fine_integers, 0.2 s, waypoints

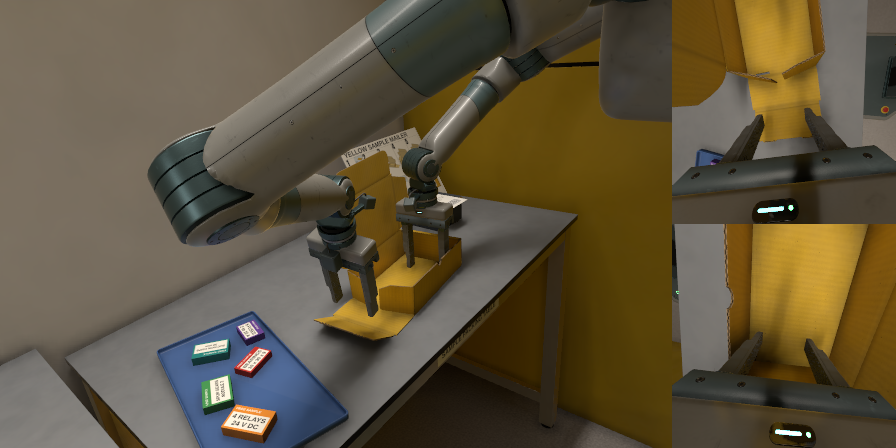R 562 -70 15, 0 0 -100, 98 21 0, 78. L 508 214 72, 13 -20 -97, -97 -22 -9, 76. Base. Camera -135 725 584, 74 -56 -38, -64 -76 -12
56178,-7043,1465,19703,24451,-6,7836,50769,21406,7167,23685,-19128,3595,7580,0,0,0

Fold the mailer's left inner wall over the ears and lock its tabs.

55787,-7186,-596,19696,24464,-18,7772,52149,16851,5095,24792,-19837,1628,7580,10,-14,1
